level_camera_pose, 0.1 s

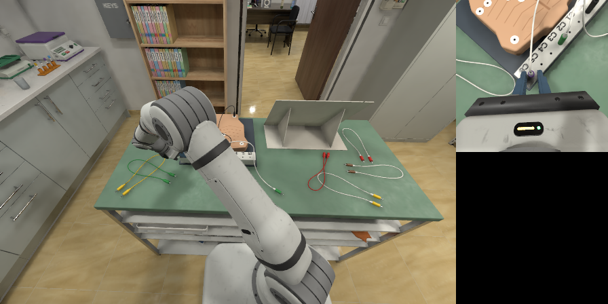R -206 620 549, 41 82 40, 69 1 -73, 21. Base. Head 0 48. Camera 690, 0 74 67, 100 0 0
R449655387541582540569501427021 B500500500 E500500

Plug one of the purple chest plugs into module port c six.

R448655387541582540569501427026
